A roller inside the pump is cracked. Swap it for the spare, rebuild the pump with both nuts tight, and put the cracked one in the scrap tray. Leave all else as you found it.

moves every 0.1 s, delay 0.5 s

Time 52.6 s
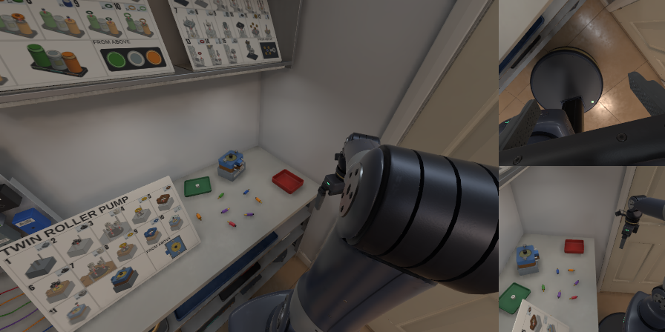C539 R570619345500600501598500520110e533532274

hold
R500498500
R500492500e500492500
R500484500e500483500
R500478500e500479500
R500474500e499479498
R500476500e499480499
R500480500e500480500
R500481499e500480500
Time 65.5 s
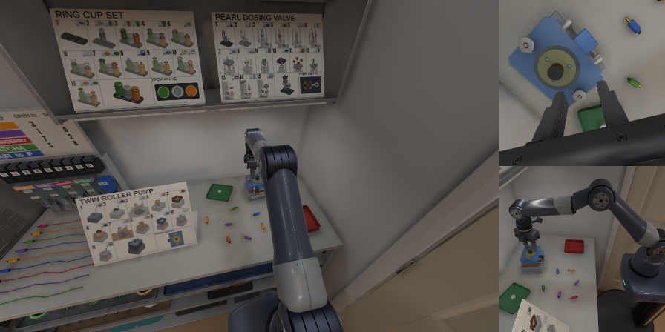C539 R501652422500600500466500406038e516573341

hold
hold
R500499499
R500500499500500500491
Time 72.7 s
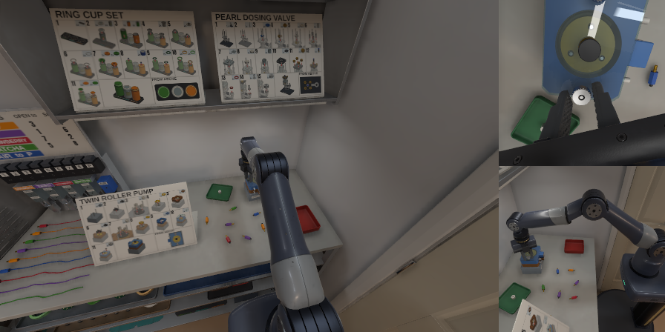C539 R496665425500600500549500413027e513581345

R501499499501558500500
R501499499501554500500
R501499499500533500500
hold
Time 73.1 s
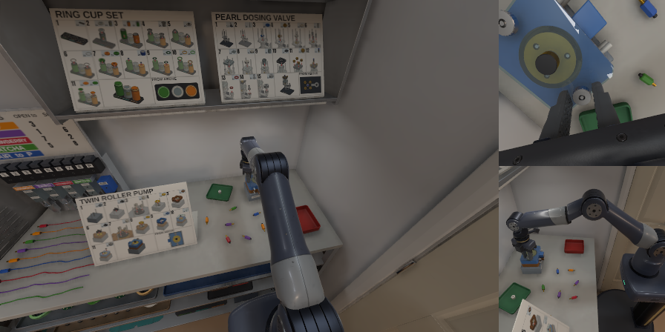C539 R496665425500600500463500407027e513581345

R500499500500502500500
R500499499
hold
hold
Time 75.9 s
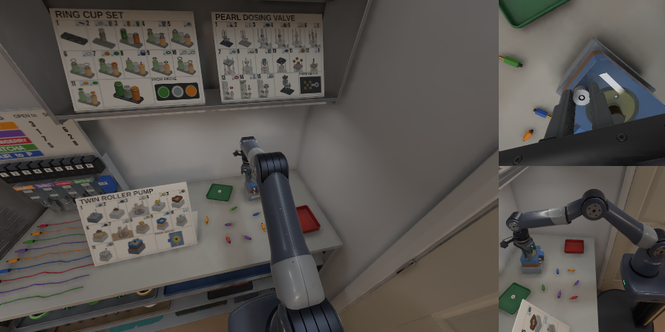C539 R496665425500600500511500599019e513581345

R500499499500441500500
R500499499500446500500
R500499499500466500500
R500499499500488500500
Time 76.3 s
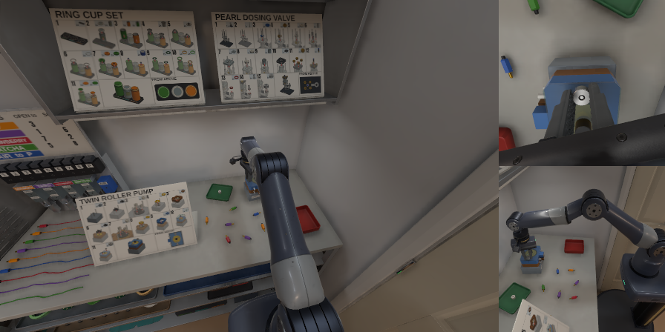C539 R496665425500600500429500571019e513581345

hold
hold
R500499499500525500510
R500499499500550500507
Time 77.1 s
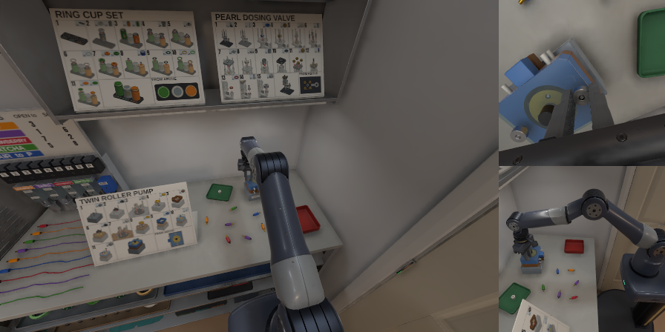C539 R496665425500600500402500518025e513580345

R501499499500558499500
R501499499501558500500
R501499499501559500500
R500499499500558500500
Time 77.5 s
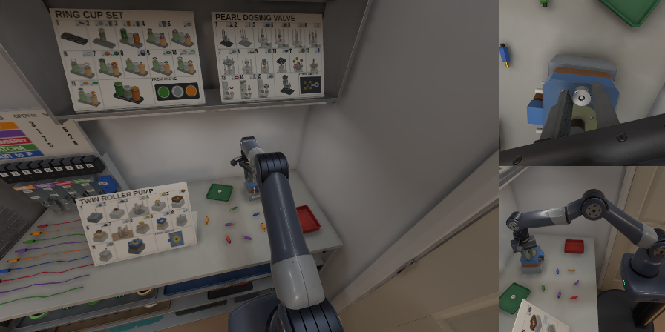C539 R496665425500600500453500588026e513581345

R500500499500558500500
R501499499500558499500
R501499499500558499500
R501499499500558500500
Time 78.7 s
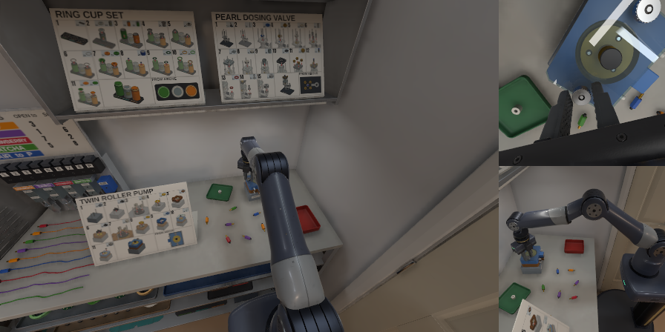C539 R496665425500600500582500443026e513581345

R501499500501559500500
R500500499501559500500
R500499498500559500500
R500499499500555499500
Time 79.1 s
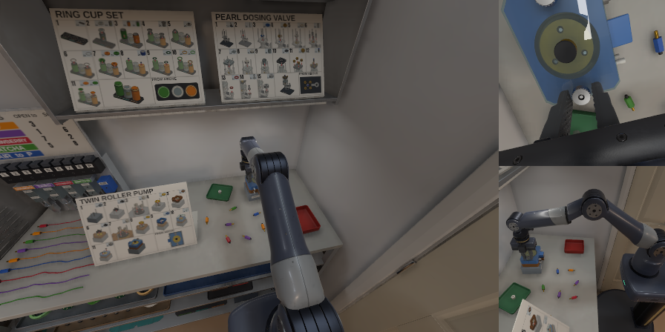C539 R496665425500600500507500400026e513581345

R501499499500533499500
R501499499500511500500
R501499499
hold
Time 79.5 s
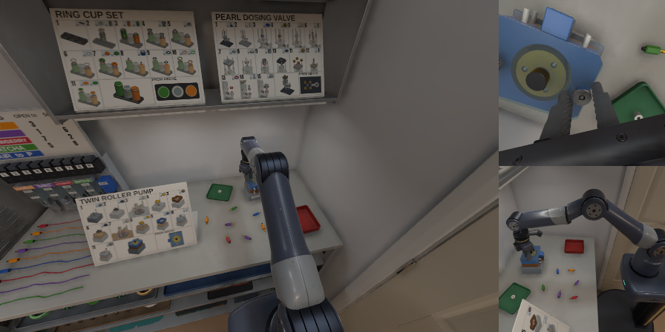C539 R496665425500600500427500432026e513581345

R500499499500496500486
R500499499500475500500
R501500499500453500500
R500500499500444501500
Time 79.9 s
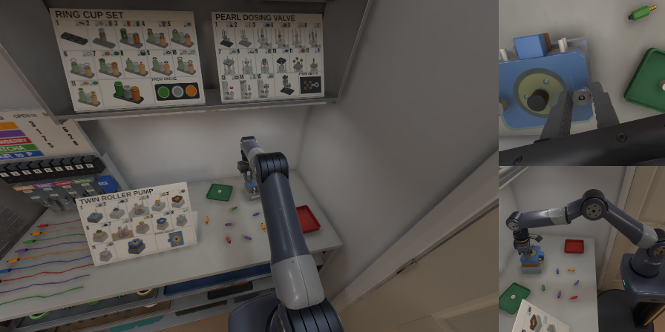C539 R496665425500600500410500457026e513581345

R500500499500441501500
R500500499500441501500
R500500499499441501490
R500500499499442501500
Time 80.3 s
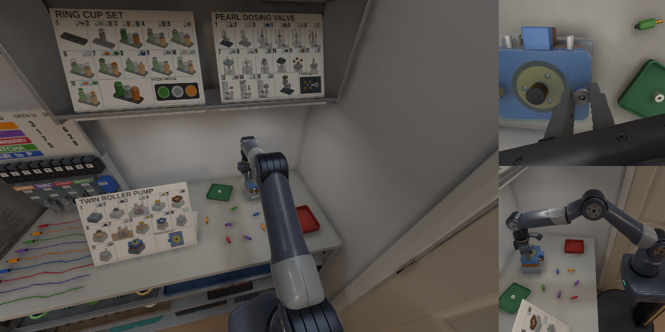C539 R496665425500600500431500427020e513581345

R500500499499442501500
R500500499499442500500
R500500499499442500500
R500500499499441500500
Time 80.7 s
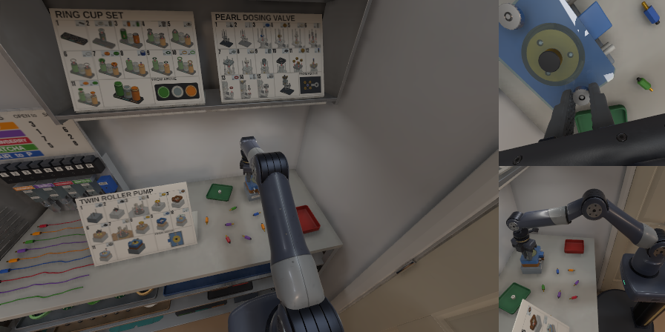C539 R496665425500600500514500401020e513580345

R500500499499441500500
R500500499499442501500
R500500499499442501500
R500500499500441501500
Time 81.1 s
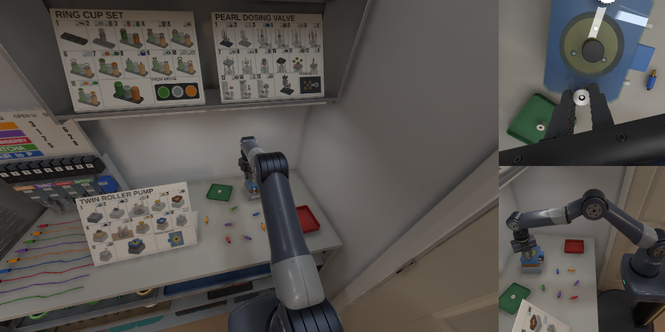C539 R496665425500600500585500448019e513580345

R500500499500442501500
R500500499500442501500
R500500499499442501500
R501500499499441501500
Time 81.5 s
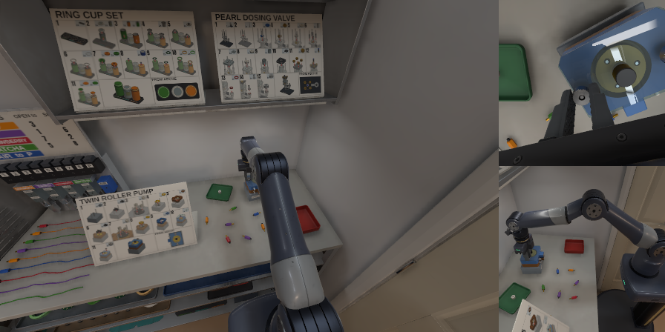C539 R496665425500600500594500535019e513581345

R501500499499442501500
R501500499500442500500
R500499499500441500500
R500499499499441500500
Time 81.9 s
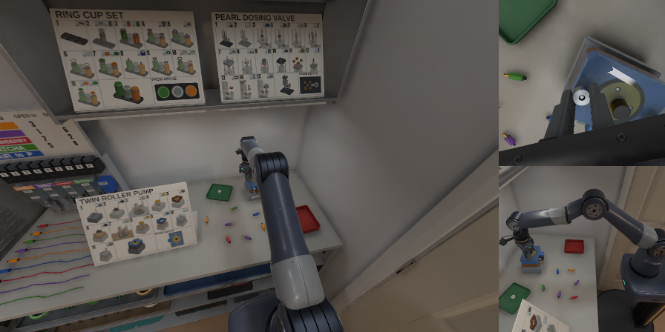C539 R496665425500600500532500595019e513581345

R500499499499441501500
R501499499499442501500
R501500499500446500500
R501500499500467500500
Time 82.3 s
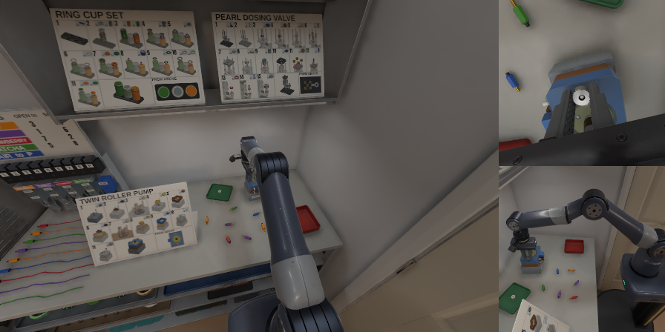C539 R496665425500600500447500585019e513580345

R500500499500488500500
hold
hold
R500500499500524500510
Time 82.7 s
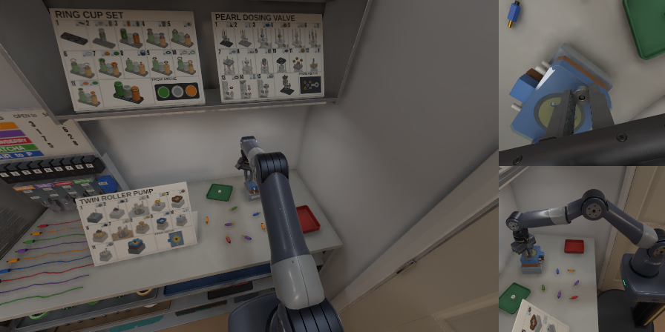C539 R496665425500600500401500514019e513580345

R501500499500547500507
R501499499501555500500
R501498499501555500500
R500499499500555500500
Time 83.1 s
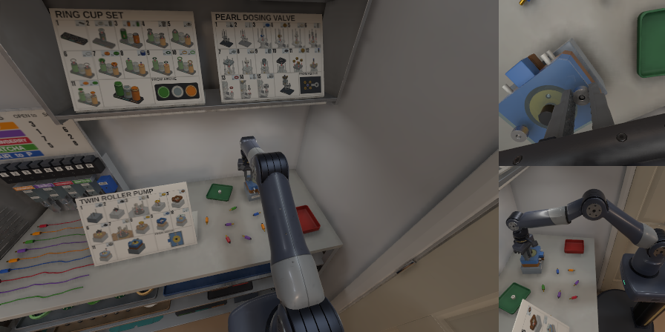C539 R496665425500600500400500503019e513581345

R501500499500556499500
R501499500500555499500
R500498499500554500500
R501499499501555500500
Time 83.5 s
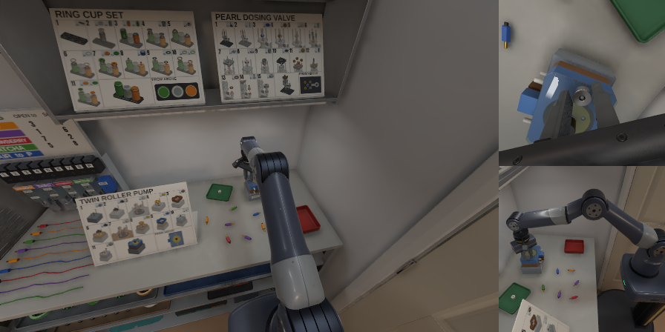C539 R496665425500600500431500572026e513580345

R501499499501555499500
R500499499500555500500
R500500499500555500500
R501499499500555500500
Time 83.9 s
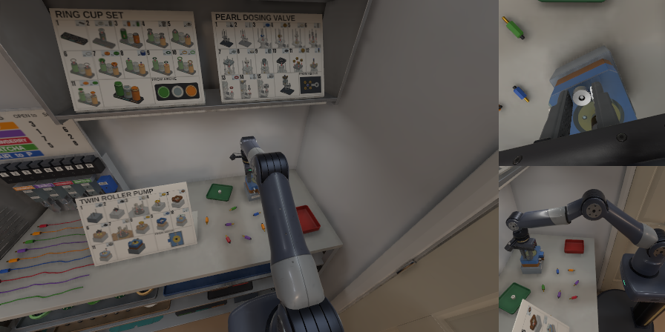C539 R496665425500600500508500600026e513581345

R501499499500555500500
R501499499500555499500
R500499499501555499500
R500499499501555500500
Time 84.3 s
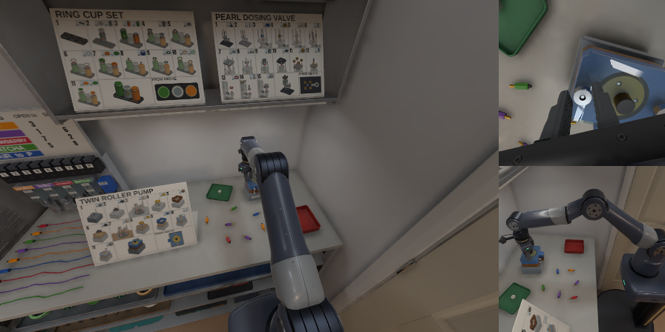C539 R496665425500600500580500560026e513580345

R501499499500552500500
R501500500500531500500
R500500499500511500500
R501499499
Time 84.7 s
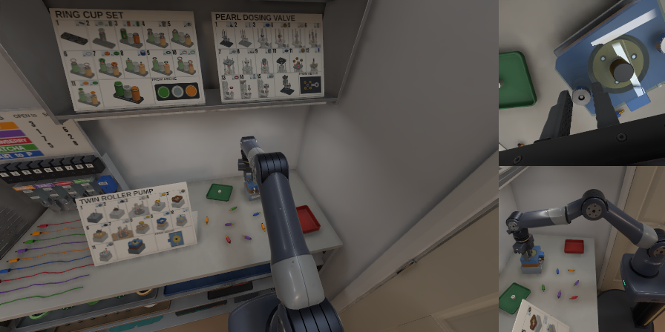C539 R496665425500600500598500480026e513580345

hold
R501499499501496500485
R500499499500476500500
R500499499500455500500
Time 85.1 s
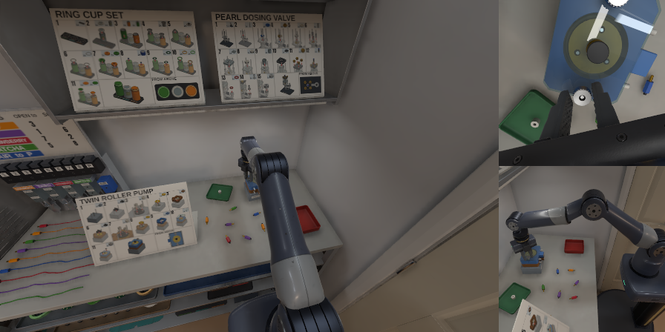C539 R496665425500600500577500436026e513581345

R500498499500446501500
R500498499499445501500
R500498499500444500500
R501498499500444500500
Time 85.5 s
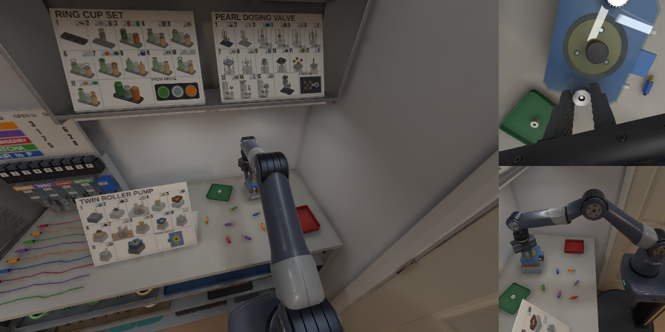C539 R496665425500600500585500448020e513581345

R501498499500445501500
R501498499500445501500
R501498499500445500500
R500498499499444500500
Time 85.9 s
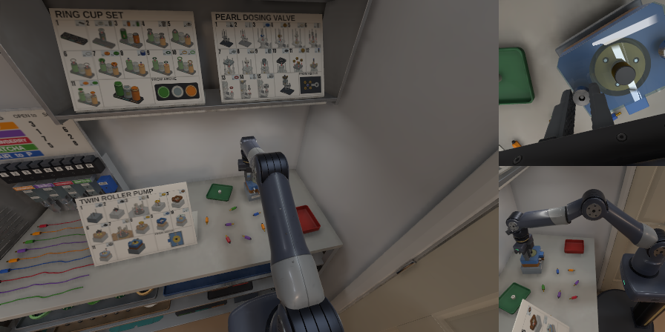C539 R496665425500600500596500528019e513580345

R500498499499444500500
R501498499500444501500
R501499499500444501500
R501499499500444500500
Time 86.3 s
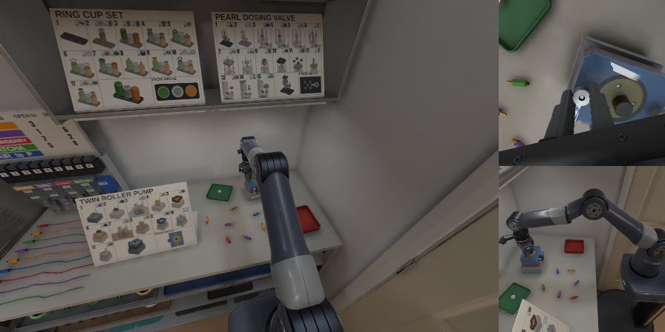C539 R496665425500600500543500590019e513580345

R500499499500445500500
R500499499500445501500
R501499499500445501500
R501499499500449500500
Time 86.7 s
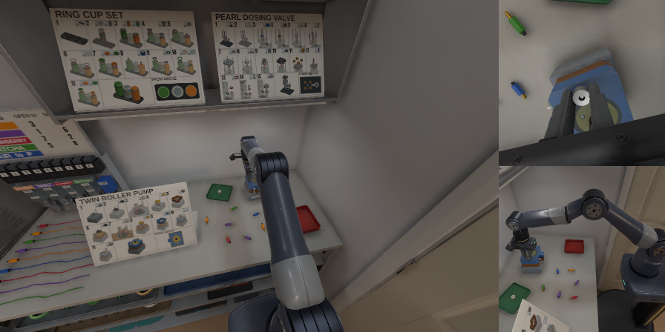C539 R496664425500600500460500592019e513580345

R500498499500468500500
R500499499500488500500
hold
hold
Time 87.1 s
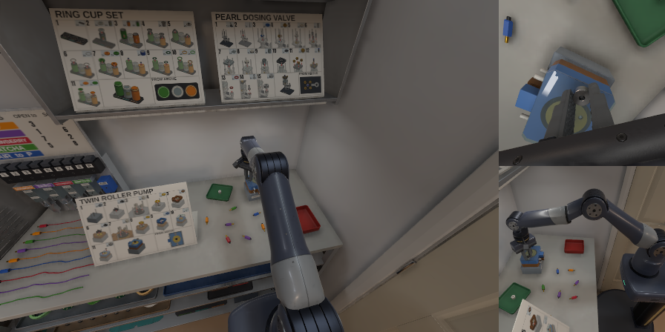C539 R496664425500600500405500531019e513580345

R501488499
R501476497500503500500
R500473488500518500500
R498479478500534500500
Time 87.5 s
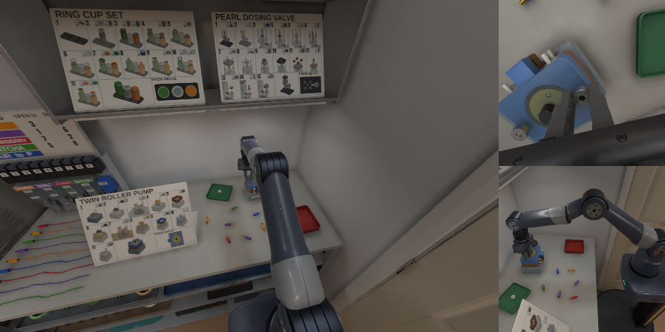C539 R496664425500600500400500503019e513580345

R497489472500545500500
R497500470500552500500
R498510472500553500500
R498516474500554499500
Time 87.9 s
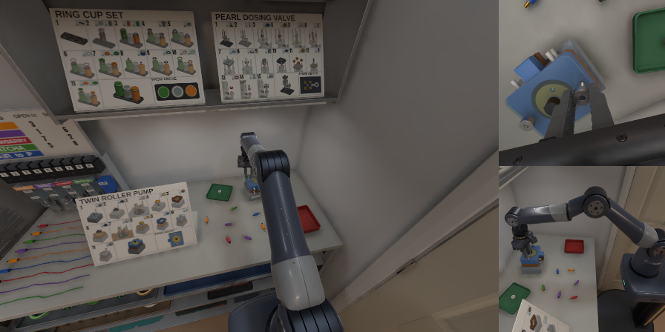C539 R496657423500600500401500515019e513575342

R498519476500554499500
R498521477500554500500
R499523477500555500500
R499524478500555500500
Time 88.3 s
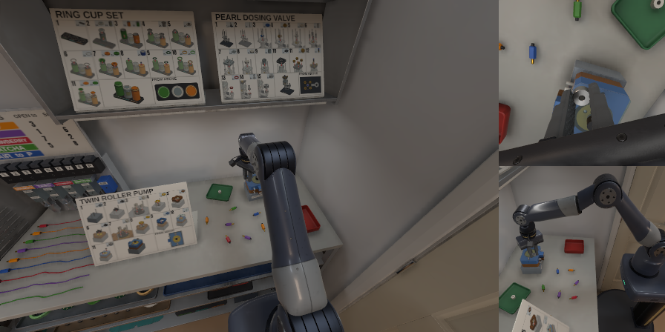C539 R495656411500600500437499578019e513564334

R499524479500554500500
R499525479500553500500
R498527479501554500500
R498528481501551500500
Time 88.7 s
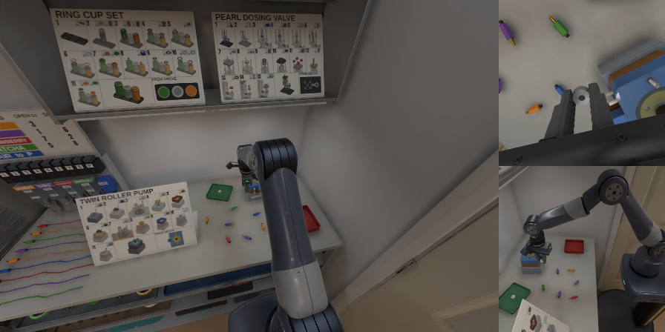C539 R494666401500600500516500599019e512562331

R499528486500537500500
R500526491500522500500
R501516495500511500500
hold
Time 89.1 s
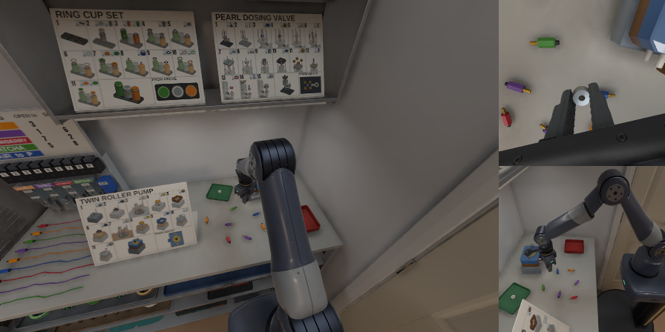C539 R493678392500600500583500556019e510562331

hold
hold
R500509500
R500518500
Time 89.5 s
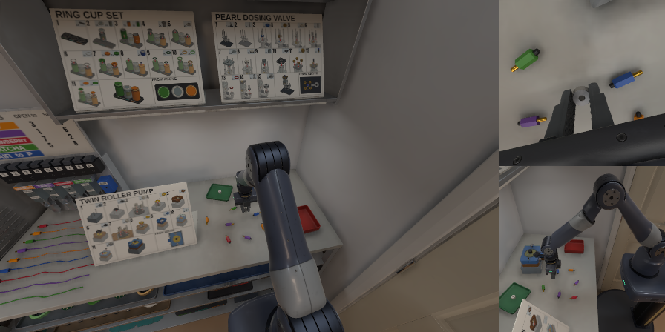C539 R492689388500600500598500520019e509566334

R500517500
R500511499
R501505499
hold
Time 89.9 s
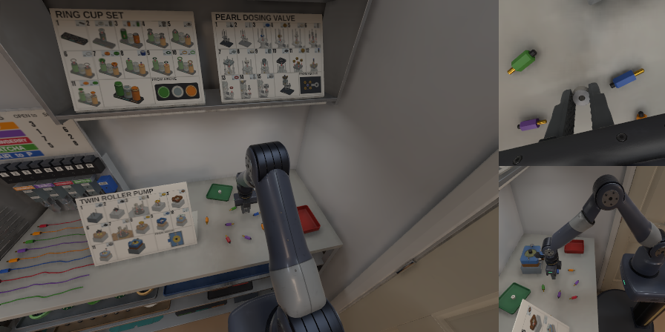C539 R492690388500600500598500520019e509567335

hold
R501499499
hold
hold
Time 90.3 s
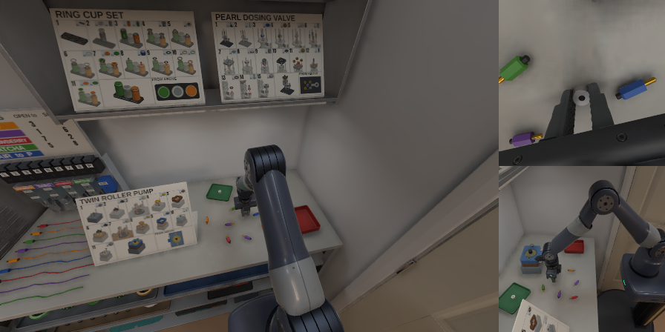C539 R492696388500600500598500520019e508570337

hold
R500499500500500500510
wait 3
R501494499
R501480499
R502467501500505500500
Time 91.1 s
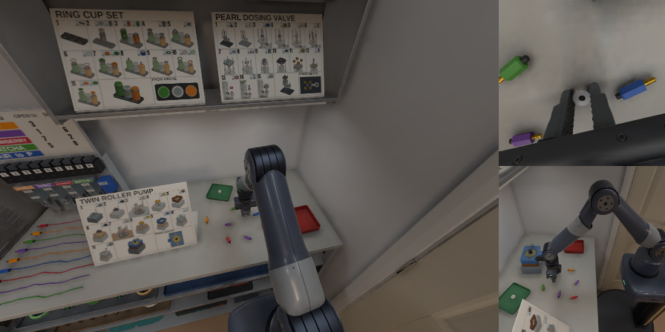C539 R492695388500600500598500520029e508570337

R506459507500520500500
R510458514500535500500
R513465517500543500500
R514471519500547500500
